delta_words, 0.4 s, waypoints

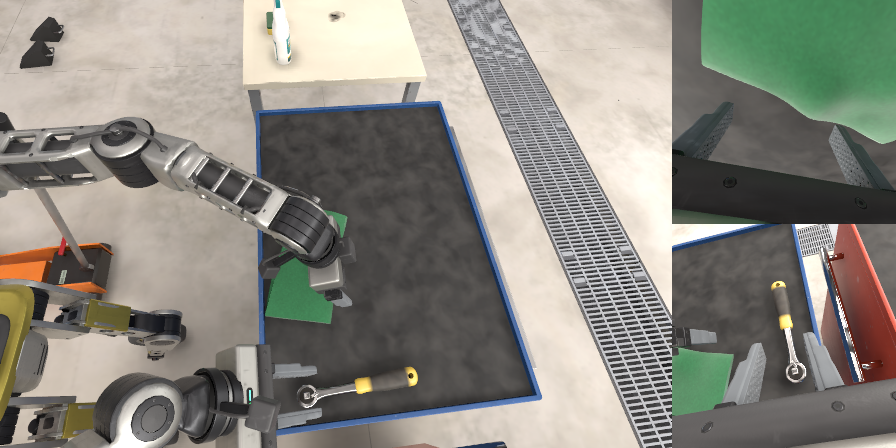R -15 518 21, 71 70 11, 15 0 -99, 40. L 36 612 222, 31 95 4, -10 0 99, 99. Camera 648, 4 89 46, 100 -4 0

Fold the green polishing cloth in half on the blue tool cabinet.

R left 1 up 1 L left 55 up 17 away 17 cw 13 tipleft 6 close 7
